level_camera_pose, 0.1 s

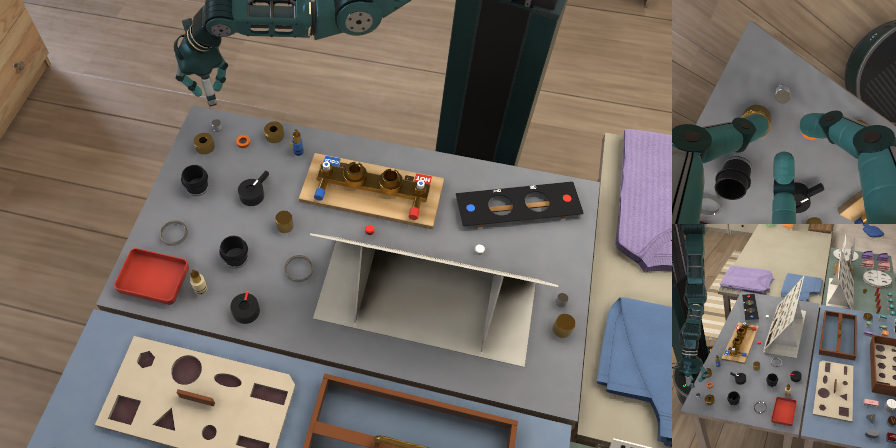R -326 1194 1089, 0 100 0, 98 0 -19, 31, tips 0 -24 153, 21 12 153, -20 12 152. Base. Camera 1321, -3 85 53, 100 3 0
R419798522500600500598500481031t500500500i500500500m500500500 B500500500

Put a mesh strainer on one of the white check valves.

R419804522500600500598500481031
